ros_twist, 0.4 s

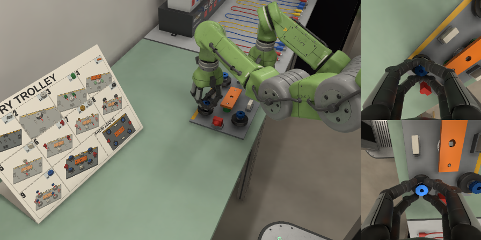R 403 -285 56, 0 0 -100, 100 -2 0, 13, tips 19 -15 146, 18 14 146, -18 12 145, -18 -13 145. L 524 -109 53, -1 0 -100, -73 -69 0, 0, tips 20 3 145, 18 -6 145, -18 -1 145, -18 5 145. Base. Camera 235 685 785, 31 -65 -69, -90 -44 0

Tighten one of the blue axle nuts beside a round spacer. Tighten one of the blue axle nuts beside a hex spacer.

right_twist: {linear: {x: -0.001, y: 0.002, z: 0.000}, angular: {x: 0.00, y: 0.00, z: 2.24}}
right_gripper: {position: 0.020}
right_thumb: {thumb_x: 0.000, thumb_y: 0.000, thumb_z: 0.000}
right_index: {index_x: 0.000, index_y: -0.002, index_z: -0.001}
right_middle: {middle_x: 0.000, middle_y: 0.000, middle_z: 0.001}
right_ring: {ring_x: 0.000, ring_y: 0.002, ring_z: -0.001}
left_twist: {linear: {x: -0.001, y: 0.001, z: 0.000}, angular: {x: 0.00, y: 0.00, z: 2.22}}
left_gripper: {position: 0.023}
left_thumb: {thumb_x: -0.002, thumb_y: 0.029, thumb_z: 0.005}
left_index: {index_x: 0.000, index_y: -0.029, index_z: 0.006}
left_middle: {middle_x: 0.000, middle_y: -0.034, middle_z: 0.006}
left_ring: {ring_x: 0.000, ring_y: 0.038, ring_z: 0.008}
cmd_vel: {linear: {x: 0.000, y: 0.000}, angular: {z: 0.000}}
